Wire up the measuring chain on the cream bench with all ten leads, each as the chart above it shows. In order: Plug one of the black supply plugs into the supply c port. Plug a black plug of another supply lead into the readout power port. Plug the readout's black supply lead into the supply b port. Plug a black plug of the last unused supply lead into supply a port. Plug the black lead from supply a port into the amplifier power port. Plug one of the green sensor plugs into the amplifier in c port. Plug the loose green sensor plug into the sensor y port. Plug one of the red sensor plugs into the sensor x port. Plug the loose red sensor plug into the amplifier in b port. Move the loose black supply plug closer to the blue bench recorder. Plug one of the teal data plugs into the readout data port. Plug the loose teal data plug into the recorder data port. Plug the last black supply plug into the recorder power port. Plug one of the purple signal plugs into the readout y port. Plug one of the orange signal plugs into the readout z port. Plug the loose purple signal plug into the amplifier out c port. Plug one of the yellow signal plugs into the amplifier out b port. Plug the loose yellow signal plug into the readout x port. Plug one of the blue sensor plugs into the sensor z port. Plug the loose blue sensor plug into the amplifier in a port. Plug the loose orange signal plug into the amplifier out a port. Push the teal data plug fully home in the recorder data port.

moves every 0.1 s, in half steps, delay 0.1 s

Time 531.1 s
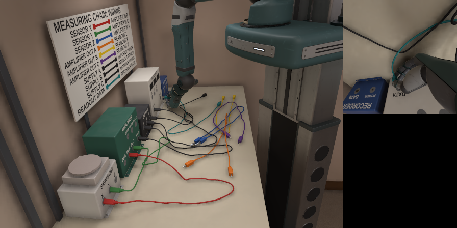C526 R483630565455516588489597477007t516537623i524560625m507559625e513505516

R491498501498488484500
R490498503
R490500503500498500500
R490500503
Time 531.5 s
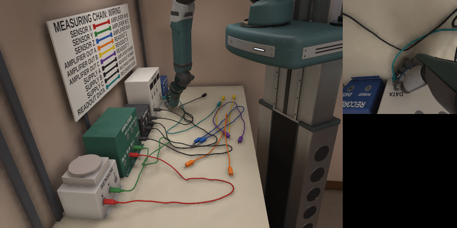C526 R481630565451520585497597475007t516537623i524560625m507559625e513504515

R490500503
R490500503t501516494i498488495m499492496
R490500503t501518493i498487495m499491495
Rt501521492i497486495m499490495
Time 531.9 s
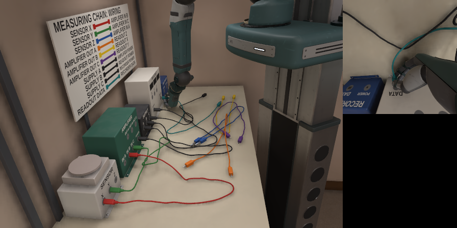C526 R480630566450520585497597475007t517537623i524560625m507559625e513504515

hold
hold
R497500503504498501500t502528486i497481492m498486492
R494502504508496501500t502530485i497480491m498485492
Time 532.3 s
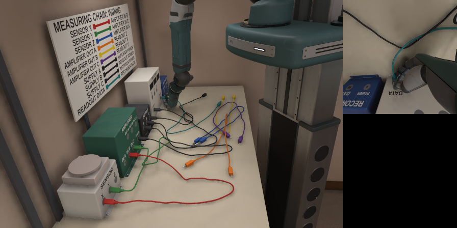C526 R480630566450520584497597475007t517538623i524560626m507559625e512504515

R492502505512494502500t503532484i496479491m499483491
R489500507512494502500
R485498511
R482496514t500531484m496484491
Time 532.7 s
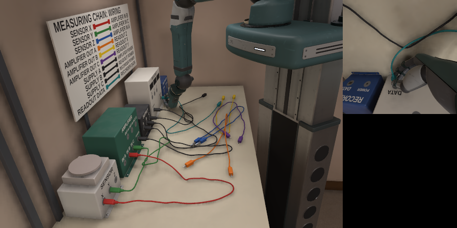C526 R479630566447514584497598482006t519537623i527559625m510558625e512507515

R477496517502498501500t499530485i494482492m495485492
R471494519t500530486i494484494m495486493
hold
hold
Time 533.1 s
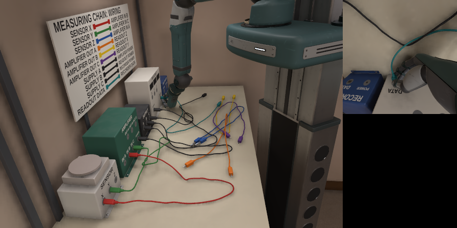C526 R478630567447514583497598481006t518539623i525561626m506559625e512507515

R490498509t501529485i496481492m499484492
R499500504
R499500502
hold
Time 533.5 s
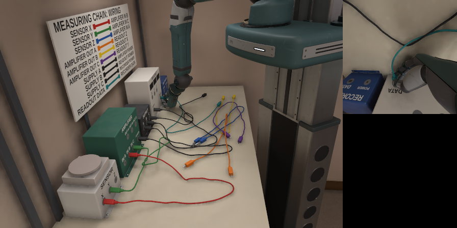C526 R478630566447513583497598482006t517539623i524561626m505559626e512507515

hold
R497500501t501515494i498490497m500492496
R498500499500500500500t501500500i500499500m500499500
R499500497t500498500i500502500m500502500
Rt500496500i500504500m500505500
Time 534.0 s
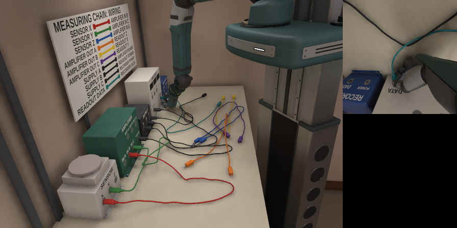C526 R478630566447514583497598482008t518537623i525562626m505559626e512507515

Rt499493500i499506499m500507500
Rt498492501i499504499m501505500
Ri500501500m501505500
Ri500499500m501505500
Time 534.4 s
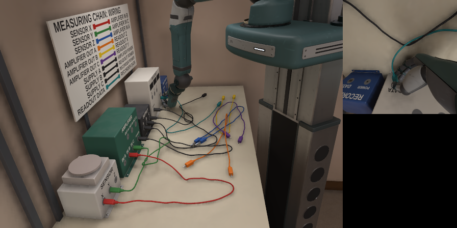C526 R478630566446513583497598482020t516530624i524567625m506563625e512506515

R503504497m501506500
R509502488m501506501
R517496479t499497500i500502500m501510501
R523482468m501510501
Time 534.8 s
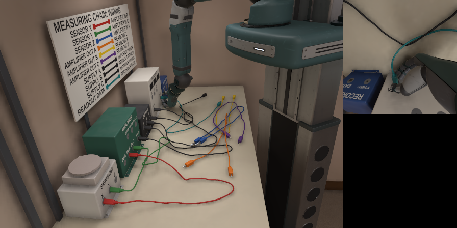C526 R479629565447514583497598482023t516528624i524566625m507565625e512505515

R528468461500500500500m501508501
R528454459499502504500m500500501
R528448461496508509500m499496500
R525458467489518517500
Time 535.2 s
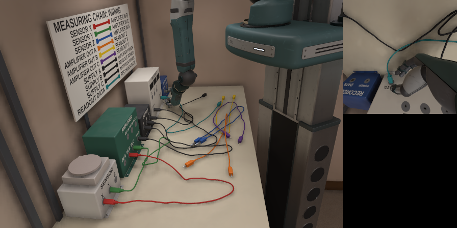C526 R484621556447514584495598481030t515525624i524568625m507572626e512495514

R523474474484526524500
R520490482482532530500m500499500
R519500484478536535500m500499500
R518504486478538536500
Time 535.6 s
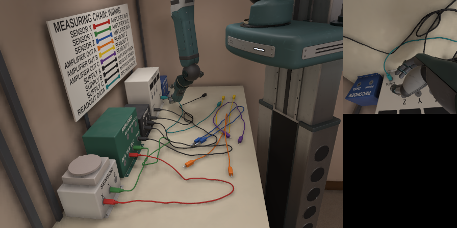C526 R490617551463516592472592472028t515525624i524568625m506569625e512492513

R518506487478538536500
R518506486476538536500
R518504486476538536500
R517504489478538536500
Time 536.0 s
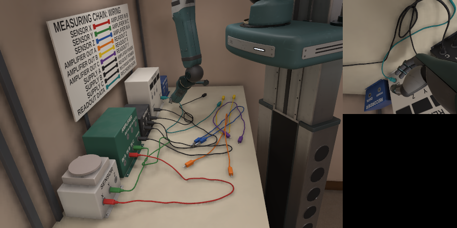C526 R495618548485526595440574471028t515525624i524568625m506568625e512493514

R514504490478538536500
R508504490476536536500
R502504490475536538500
R497504492477536538500
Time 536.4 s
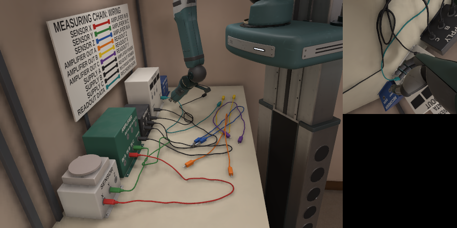C526 R498620546503542591415549480028t515525624i524568625m506568625e512493514

R494504493477534538500
R491502495475534538500
R491502495475534538500
R493504495476534540500
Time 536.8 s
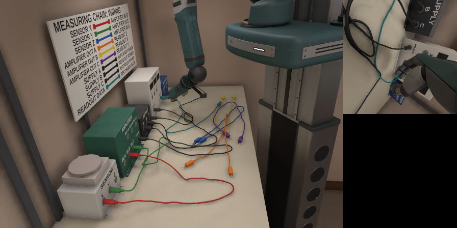C526 R497621544511560579402520499028t515525624i524568625m506568625e512493514

R493504495476534540500
R493504495475532538500
R495502496476530534500
R497502497482526530500
